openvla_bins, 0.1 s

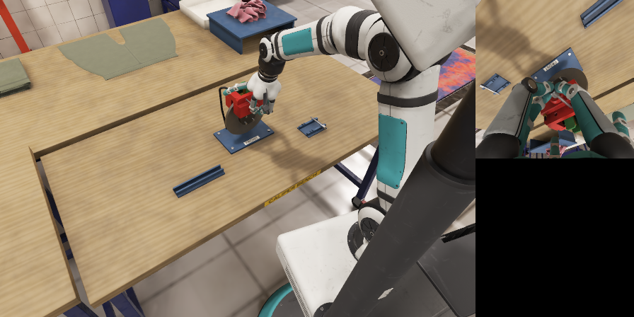R 67 -169 1060, -13 50 86, -55 -76 36, 151, tips 0 -16 146, 12 -3 149, 69 94 130, -69 95 130, -13 -4 150. Base. Camera 892, -2 -67 -74

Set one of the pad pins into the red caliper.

127 127 129 128 128 128 244 128 128 128 128 128 128 128 128 128 128 128 128 128 128 128 128 128 128
